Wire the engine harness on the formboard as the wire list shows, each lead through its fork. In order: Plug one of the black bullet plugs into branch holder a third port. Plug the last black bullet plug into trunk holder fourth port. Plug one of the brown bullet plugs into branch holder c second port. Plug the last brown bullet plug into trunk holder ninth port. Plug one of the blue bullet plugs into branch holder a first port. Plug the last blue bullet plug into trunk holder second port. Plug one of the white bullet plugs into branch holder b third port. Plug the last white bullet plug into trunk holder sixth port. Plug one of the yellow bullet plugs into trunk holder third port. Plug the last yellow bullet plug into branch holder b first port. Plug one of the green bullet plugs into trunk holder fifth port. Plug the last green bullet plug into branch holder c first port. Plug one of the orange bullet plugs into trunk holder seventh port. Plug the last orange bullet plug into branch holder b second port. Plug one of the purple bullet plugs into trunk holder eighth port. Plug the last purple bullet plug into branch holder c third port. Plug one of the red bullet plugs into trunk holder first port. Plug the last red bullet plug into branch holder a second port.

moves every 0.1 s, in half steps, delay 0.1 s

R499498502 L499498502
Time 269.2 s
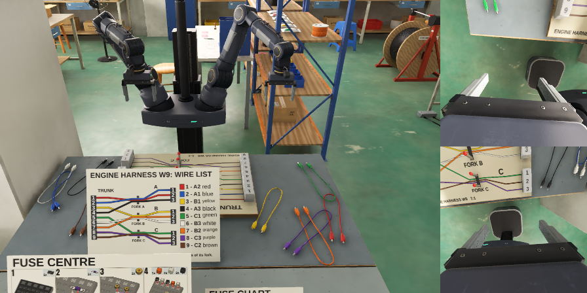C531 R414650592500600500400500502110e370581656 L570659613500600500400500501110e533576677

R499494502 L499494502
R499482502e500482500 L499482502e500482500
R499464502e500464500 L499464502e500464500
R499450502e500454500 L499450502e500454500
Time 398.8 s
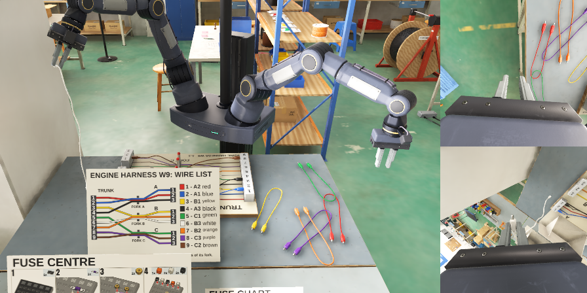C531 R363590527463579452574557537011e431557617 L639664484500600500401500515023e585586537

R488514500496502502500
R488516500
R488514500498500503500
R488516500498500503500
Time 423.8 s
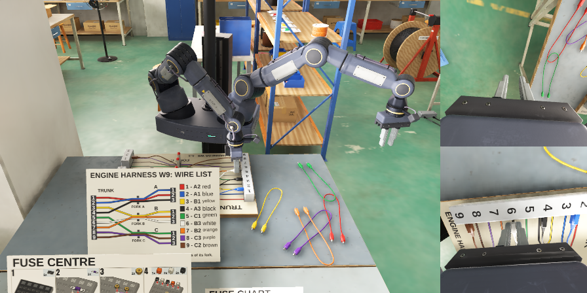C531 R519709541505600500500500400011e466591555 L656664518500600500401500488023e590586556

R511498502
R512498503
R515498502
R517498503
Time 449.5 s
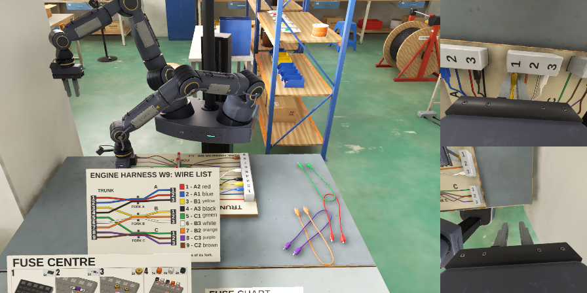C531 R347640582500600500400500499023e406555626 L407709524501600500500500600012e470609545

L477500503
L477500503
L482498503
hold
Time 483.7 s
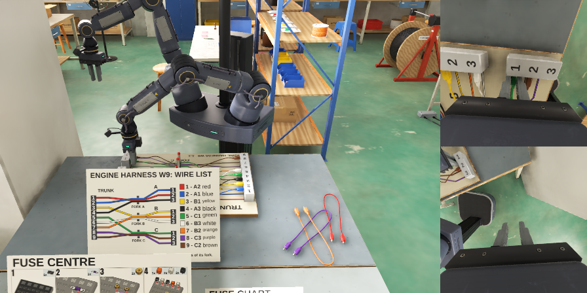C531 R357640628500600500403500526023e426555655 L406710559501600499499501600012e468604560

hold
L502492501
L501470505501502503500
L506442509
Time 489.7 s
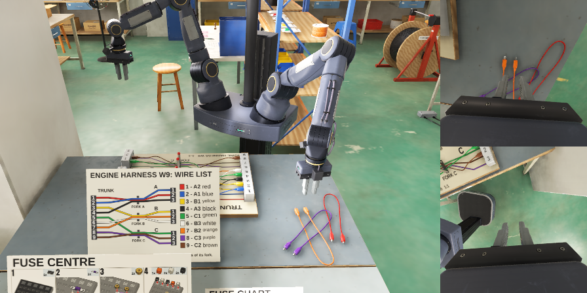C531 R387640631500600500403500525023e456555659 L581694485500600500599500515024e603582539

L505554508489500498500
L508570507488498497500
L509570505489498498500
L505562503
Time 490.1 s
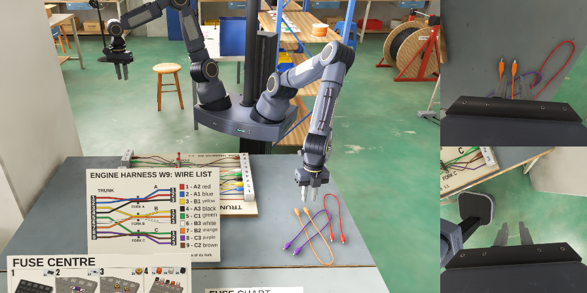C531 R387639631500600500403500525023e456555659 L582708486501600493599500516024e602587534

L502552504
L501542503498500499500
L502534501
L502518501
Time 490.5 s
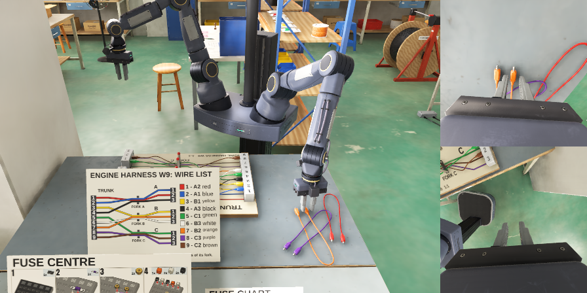C531 R387639631500600500403500525023e456555659 L582717487501600492599500516024e601592530

L502504501
hold
hold
L499498502500500500477
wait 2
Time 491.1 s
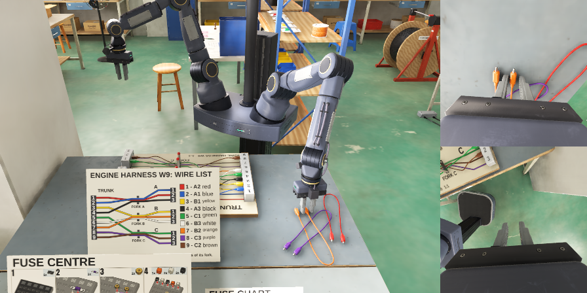C531 R387639631500600500403500525023e456555659 L582718487502600492599500516024e600593529

hold
L502500501
hold
L501486503
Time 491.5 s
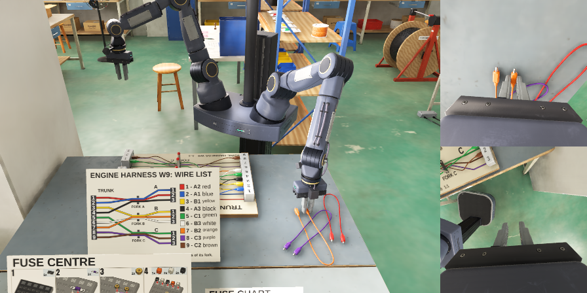C531 R387639631500600500403500525023e456555659 L582718487502600492599500516012e600593529

L501462503
L498430503502498501500
L497400505504494500500
L497394501503478499500
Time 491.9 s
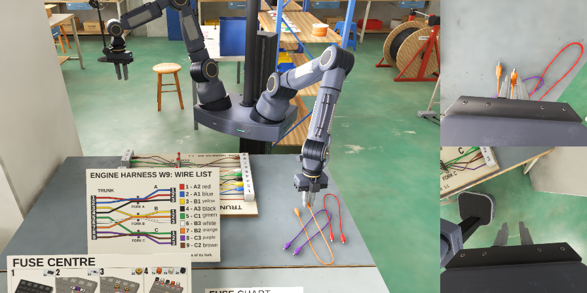C531 R387639631500600500403500525023e456555659 L582708487501600492598500517012e601588533

L501402491500456496500
L504418486500440493500
L504436486498434492500
L503444483496430491500
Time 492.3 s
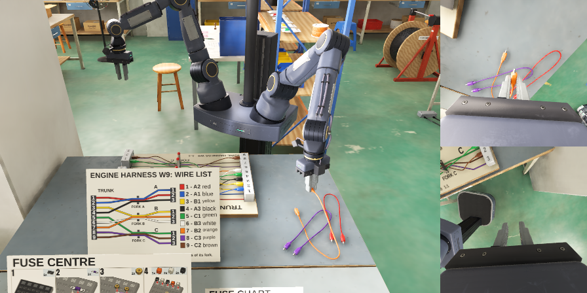C531 R387640631500600500403500525023e456555659 L582689485507600494587497549012e598577541

L504452486497430489500
L504458486500430488500
L501462487502430489500
L501466487502428489500
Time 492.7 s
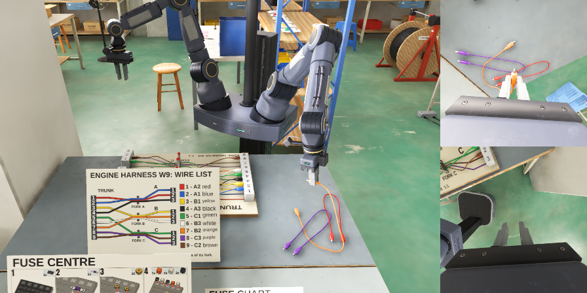C531 R387640631500600500403500525023e456555659 L583678481518598500546491588012e590574541

L503468488503428488500
L503470490504430489500
L502468489506430490500
L499466490507428492500
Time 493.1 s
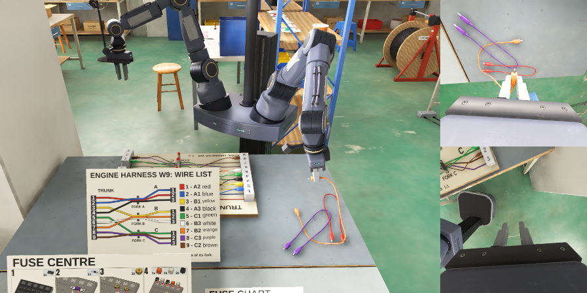C531 R387640631500600500403500525023e456555659 L583672479522597514495487599012e585576537

L497466489507428492500
L496466491509430494500
L496468491510428495500
L496468491510428495500
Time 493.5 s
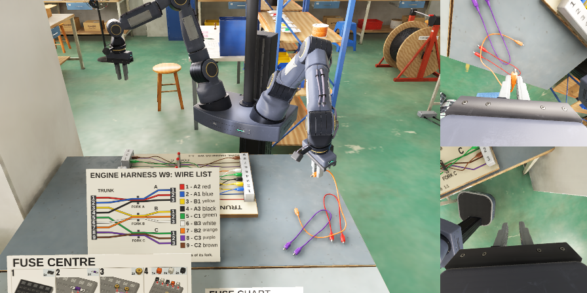C531 R387640631500600500403500525023e456555659 L582665476516595528451483585012e582580533

L495468490511428497500
L494466487510428499500
L494466487512428500500
L492468486511428502500
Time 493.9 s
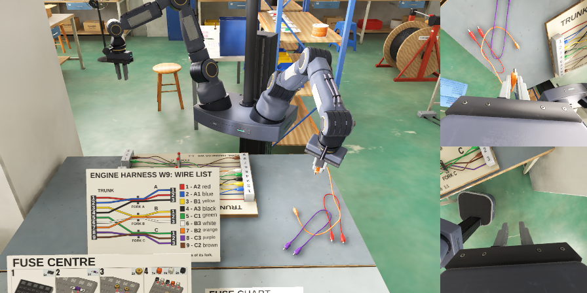C531 R387639631500600500403500525023e456555659 L580658473497591541412479542012e581589526

L492468486510426503500
L490466485510428503500
L489464484510428506500
L488464481509426508500
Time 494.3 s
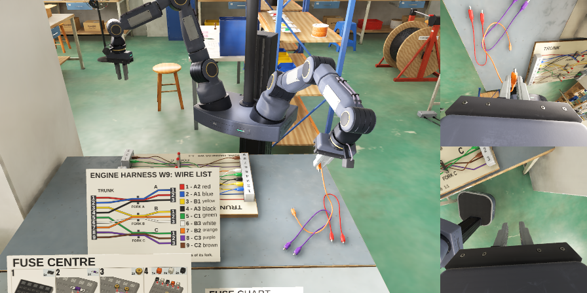C531 R387639631500600500403500525023e456555659 L578652470476588540403476496012e584593524

L491466480509428508500
L492466479506428509500
L493466477504428509500
L491466476504426509500
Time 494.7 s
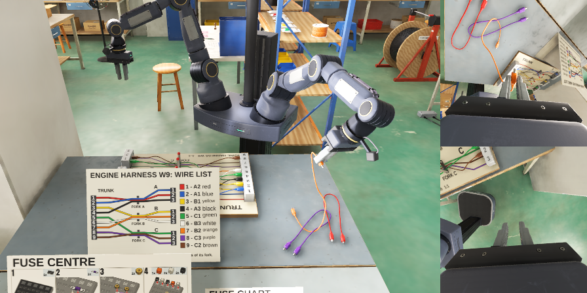C531 R387639631500600500403500525023e456555659 L576645465453584526420472447012e590592526

L491466476504426509500
L492466474503426511500
L497466475500426512500
L499464474498426511500
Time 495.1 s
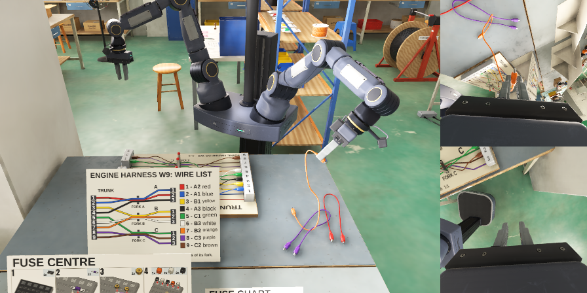C531 R387639631500600500403500525023e456555659 L574638459440580499461469413012e593582534

L499464474497426510500
L499464474497426510500
L503464476497428510500
L504464474495426509500
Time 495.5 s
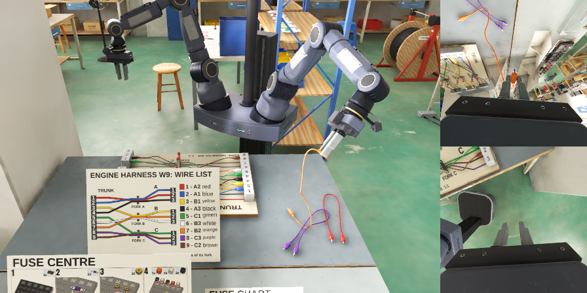C531 R387639631500600500403500525023e456555659 L574630452445574461521467408012e592567550

L508466475493426508500
L510466476491426506500
L512466477492426505500
L512466479492430505500
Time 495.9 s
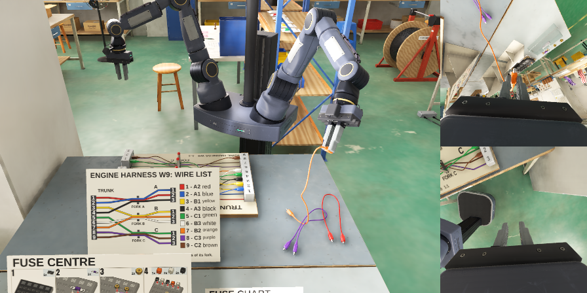C531 R387639631500600500403500525023e456555659 L576624447471570434566465434012e588560560

L511464481491438504500
L508464486492446502500
L506462490493458500500
L506464494495470501500
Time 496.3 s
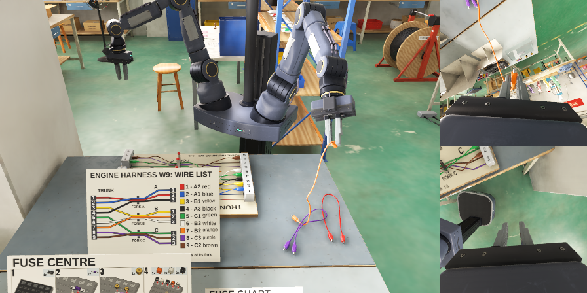C531 R387640631500600500403500525023e456555659 L578616443497565424587464466012e579557564

L504466498497482501500
L503468499500490500500
L503470502500496500500
L503476502
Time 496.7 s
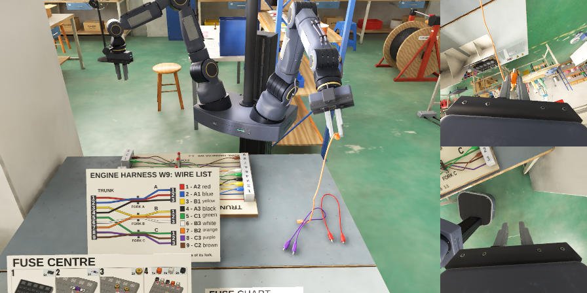C531 R387640631500600500403500525023e456555659 L578610443504564424590464474012e575556565

hold
hold
hold
hold
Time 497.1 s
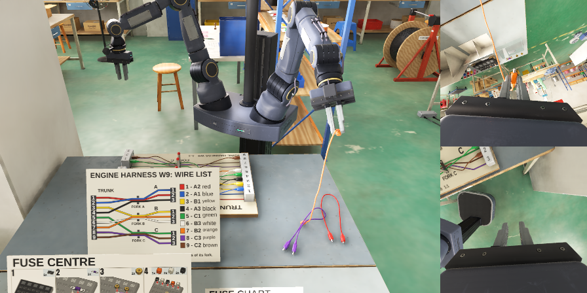C531 R387640631500600500403500525023e456555659 L578608443504564424590464474012e575556565

hold
L502498504
hold
L503498502
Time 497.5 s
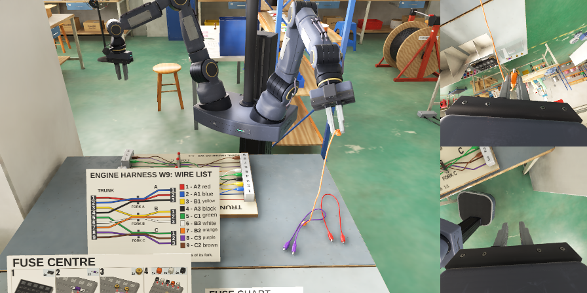C531 R387640631500600500403500525023e456555659 L579608443504564424590464474012e575556565

hold
hold
hold
L501486503
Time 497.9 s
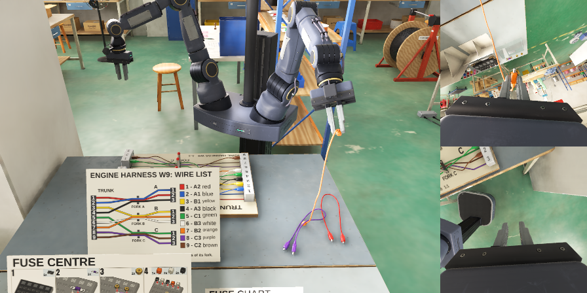C531 R387640631500600500403500525023e456555659 L579608443504564424590464474012e575556565

L501470503
L503452502
L503442502
L503430502
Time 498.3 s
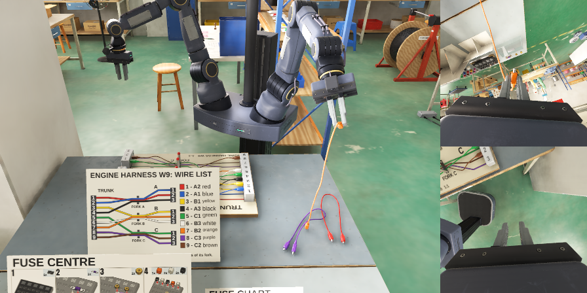C531 R387640631500600500403500525023e456555659 L579600443504564424590464474012e576556566

L501422505
L499430521505504499500
L497446540513508498500
L496462561520510498500
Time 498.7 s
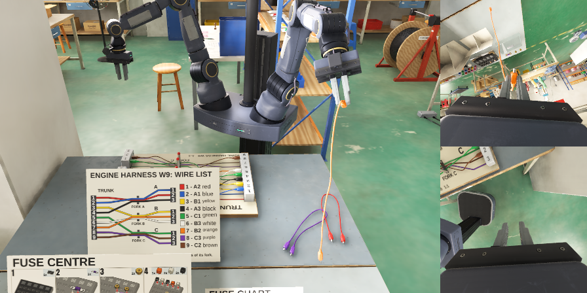C531 R387640631500600500403500525023e456555659 L579586447503568426589464470012e577555568

L494474576526514495500
L490494583529516494500
L485508587531516495500
L487516588531514495500
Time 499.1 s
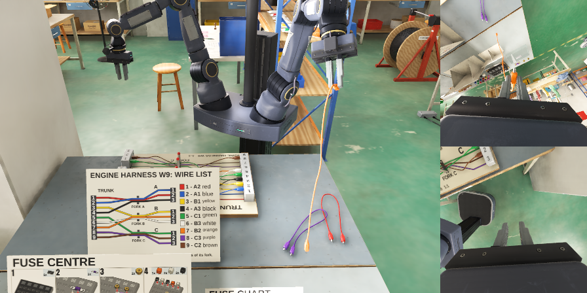C531 R387640631500600500403500525023e456555659 L576584463498580441584469455012e583554574

L491516593532514494500
L494518592534512495500
L494520592534512495500
L492520591533510496500
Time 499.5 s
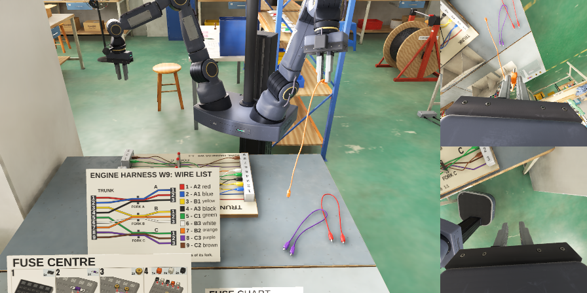C531 R387640631500600500403500525023e456555659 L574587479497591458578476443012e588554578

L494520592533510496500
L495518590532510494500
L493516585532508494500
L493518573526506495500
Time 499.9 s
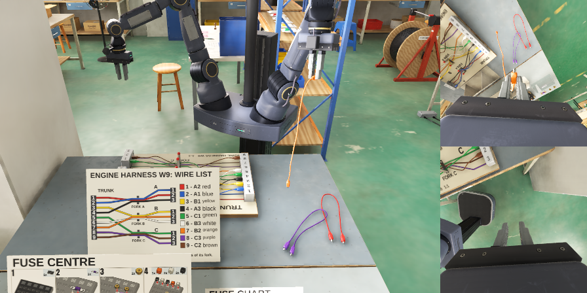C531 R387639631500600500403500525023e456555659 L573591500499598482573488432012e596555582

L496526556521504496500
L505550543513502498500
L513574533510500499500
L518600536509500501500
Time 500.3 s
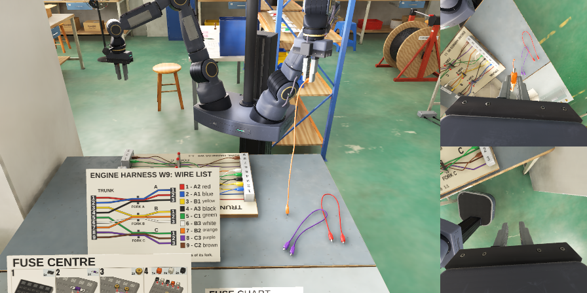C531 R387640631500600500403500525023e456555659 L573601509500600493571495430012e602557585

L517612538509502501500
L506622544507504500500
L488616547504508500500
L462608547504516500500
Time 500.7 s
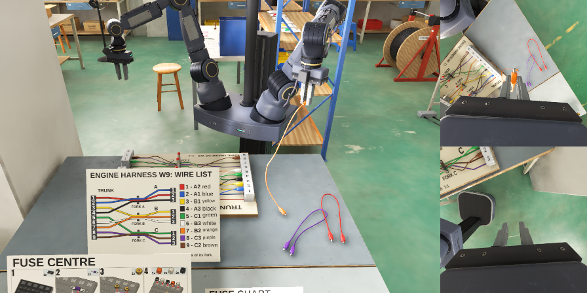C531 R387639631500600500403500525023e456555659 L574626518500600498569499428012e608559589

L439600547503524499500
L424586545502528501500
L419576542499528502500
L414576542499530502500
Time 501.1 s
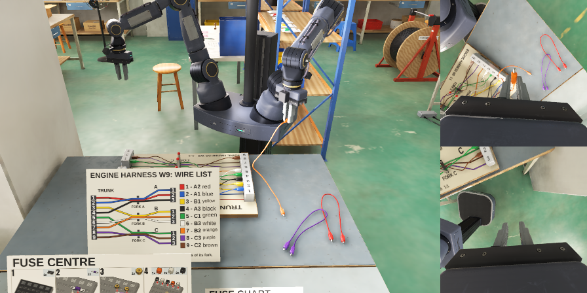C531 R387640631500600500403500525023e456555659 L559646527501600500554500416012e602557585

L415578540499532502500
L414578542501532503500
L415574540501530503500e393484468
L414576542499530502500e379490469
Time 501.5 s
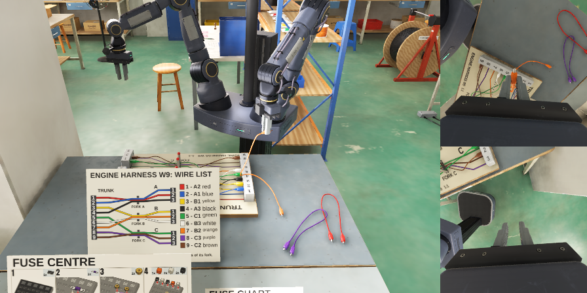C531 R387639631500600500403500525023e456555659 L541662535500600500534500406012e583553578

L413578543499530502500e375502467
L414580542499530502500
L412584541499530502500
L424592536501528503500
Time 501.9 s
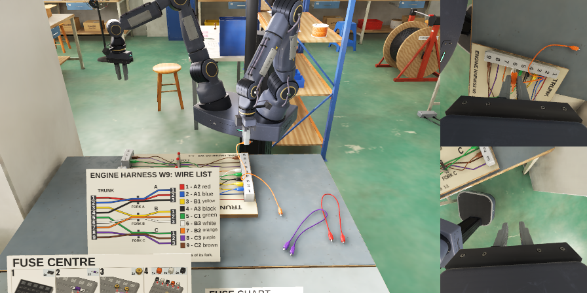C531 R387640631500600500403500525023e456555659 L523680544501600499513499401012e556555571

L440604534501524503500
L466608522501514503500
L486606512499508502500
L500582504
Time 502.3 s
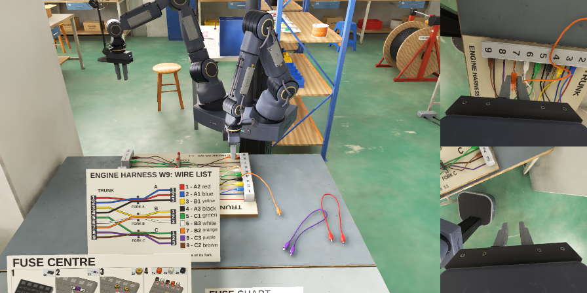C531 R387640631500600500403500525023e456555659 L514702549500600500501500400012e531568561

L506554501
L506526501
hold
hold
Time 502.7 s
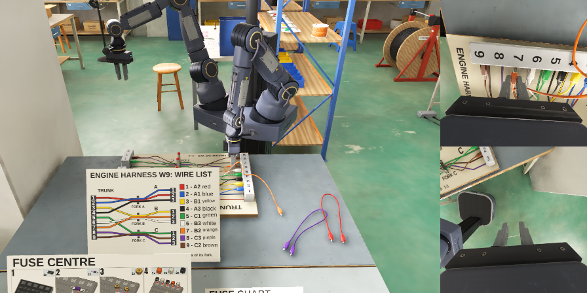C531 R387640631500600500403500525023e456555659 L515710550500600499501499400012e526574558

hold
hold
hold
L503500499
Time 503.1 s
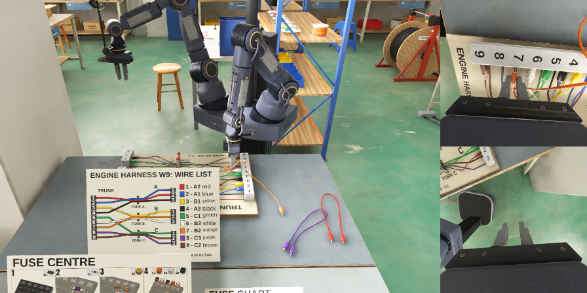C531 R387640631500600500403500525023e456555659 L515710550500600499501499400012e526574558

hold
L503500499
hold
L503498499
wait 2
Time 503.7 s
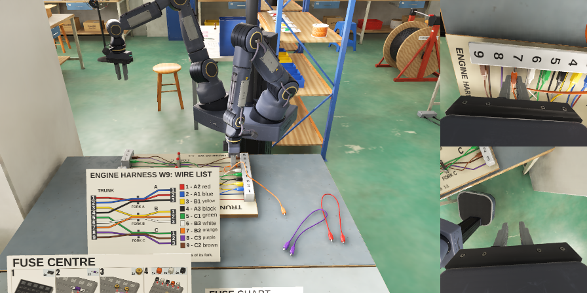C531 R387640631500600500403500525023e456555659 L515709549500600500501500400012e526574557

L505498499
L511498497500502500500
L518498497
L519498500
L519498500
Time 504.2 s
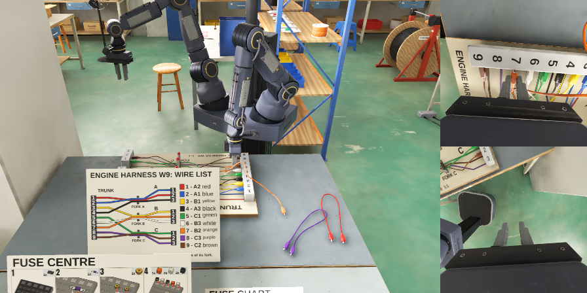C531 R387640631500600500403500525023e456555659 L517709549500600500500500400012e528573556

L522498499
L526500499
L529500499
hold
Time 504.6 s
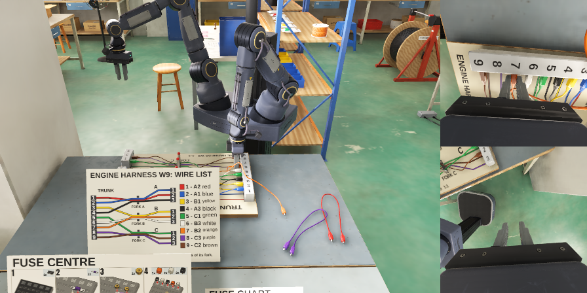C531 R386640631500600500403500525023e456555659 L519709549498600499500499400012e530573555

hold
L514500499
L509500501
L504500500
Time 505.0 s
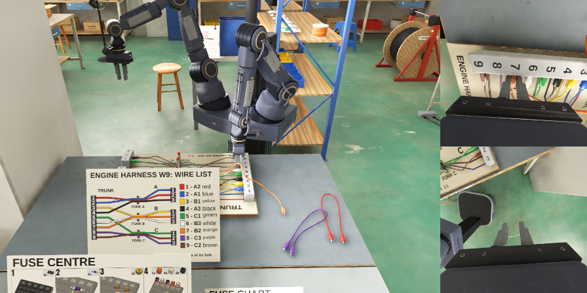C531 R387640631500600500403500525023e456555659 L519709549498600500500500400012e530573555

L504500500500500496500
L504500500
hold
hold
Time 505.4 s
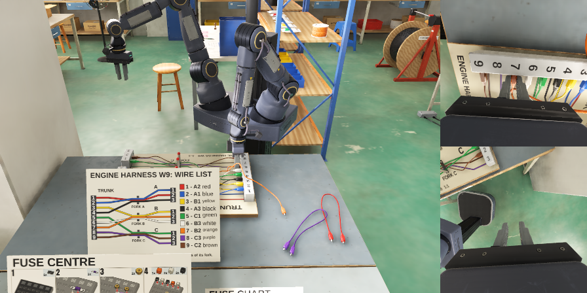C531 R387640631500600500403500525023e456555659 L519709549499600500500500400012e529573555

L504500500501500498514
L504500500501500498511
hold
L504500500498500499500
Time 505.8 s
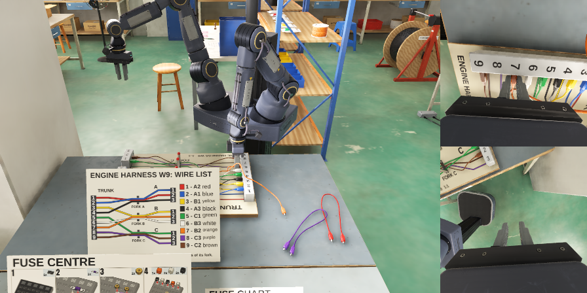C531 R387640631500600500403500525023e456555659 L519709549500600500500500400020e529573555

hold
hold
L500484500
L500460500
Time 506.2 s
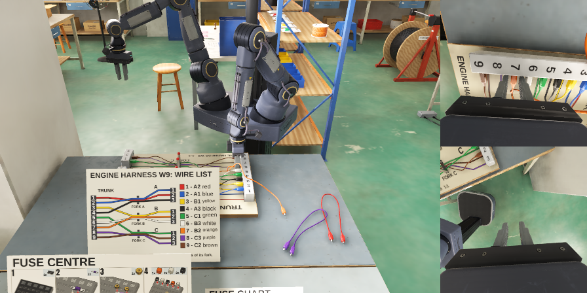C531 R387640631500600500403500525023e456555659 L519708549500600500500500400023e529572557

L504432498500502500500e561448530
L510408495500506500500
L538408483500512500500
L574432470500522500500
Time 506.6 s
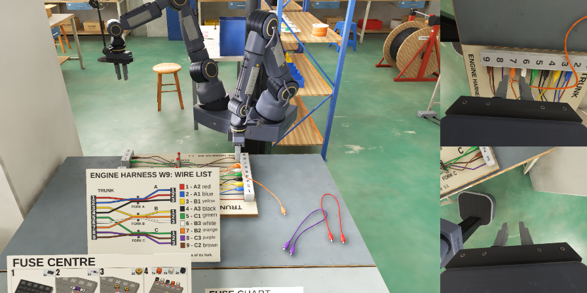C531 R387640631500600500403500525023e456555659 L522692547500600500496500400023e546560564

L602462459500530500500
L613484452500534500500
L616496451500534500500
L618500452501534498500
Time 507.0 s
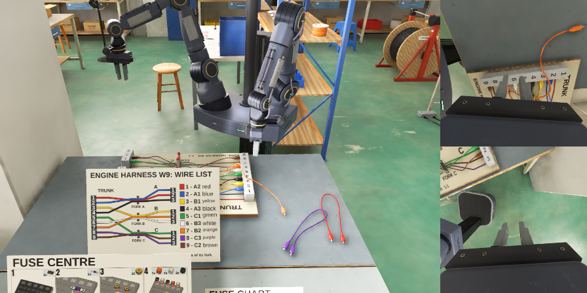C531 R387640631500600500403500525023e456555659 L544687537499600500473500404023e568557562

L617500454501534498500
L614500454498536499500
L612500453498536499500
L619500453499536497500
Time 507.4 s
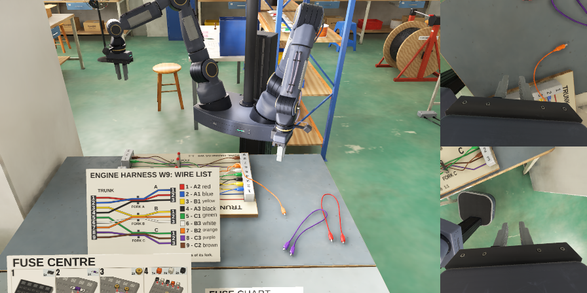C531 R387640631500600500403500525023e456555659 L568687528499600500449500414023e583559561

L621502451500534500500
L621504451500534500500
L617504454498534499500
L612502458498536499500
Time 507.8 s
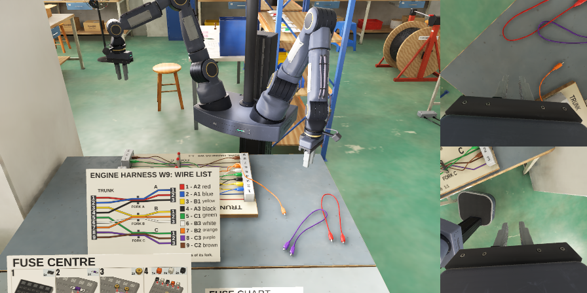C531 R387639631500600500403500525023e456555659 L592687518499600500430500429023e592562559

L615502457498536499500
L613500456501536498500
L610504457501534498500
L601514460500532500500
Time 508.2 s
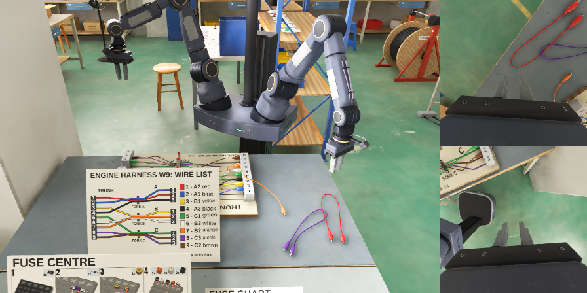C531 R387639631500600500403500525023e456555659 L616688508500600501414500449023e599568553

L578526472498524499500
L549534485498514499500
L518528494498506499500
hold
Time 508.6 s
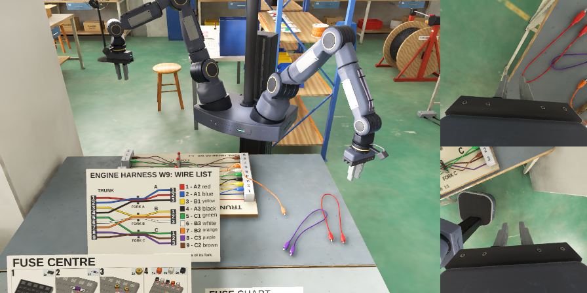C531 R387639631500600500403500525023e456555659 L627694504500600500409500459023e605575548

hold
L501498503
hold
B502497495
B508487482
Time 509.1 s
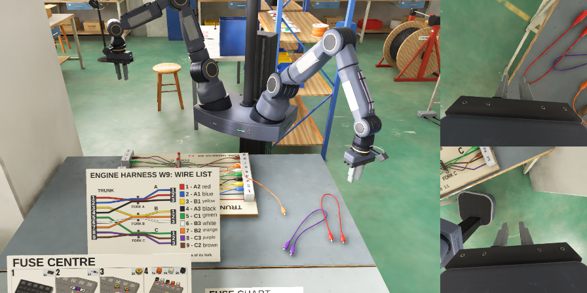C531 R387639631500600500403500525023e456555659 L628694504500600500409500459023e605575548

B516473464
B523461449
B526455440
B525455439
